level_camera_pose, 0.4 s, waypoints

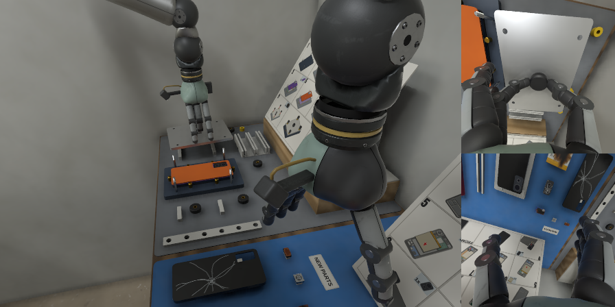R 99 271 226, 0 100 0, -57 0 82, 126, tips 0 -75 145, 23 74 147, 0 74 147, -23 74 147. L -119 371 771, 0 100 0, -27 0 96, 25, tips 0 23 144, 23 -77 145, 0 -20 146, -23 -78 145. Base. Camera 464, -3 53 85, 100 5 0
R525568306500600500443500582126t500500500i500500500m500500500r500500500 L470593443500600500473500596025t500500500i500500500m500500500r500500500 B500500500

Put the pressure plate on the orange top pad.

L474590414500600500482500598010t500471486m500541475
